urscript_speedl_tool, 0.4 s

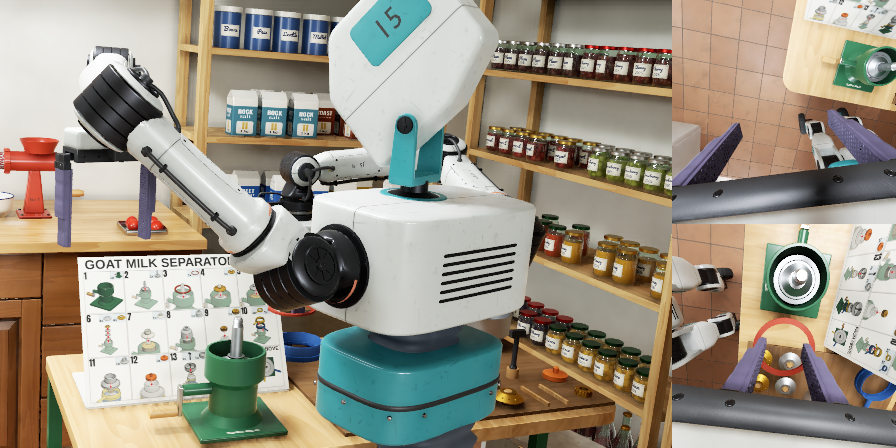R -44 492 1646, 2 100 0, -41 1 91, 52. L -336 322 1371, 0 100 0, 73 0 69, 128. Base. Camera 1530, 2 20 98, 100 -8 0

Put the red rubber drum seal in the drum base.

speedl(in_tool([0.204, 0.016, -0.033, 0.00, -0.01, 0.00]), a=5) # right
rq_move(139) # right
speedl(in_tool([0.000, 0.000, 0.000, 0.00, 0.00, 0.00]), a=5) # left
rq_move(0) # left
set_base([0.000, 0.000, 0.000])
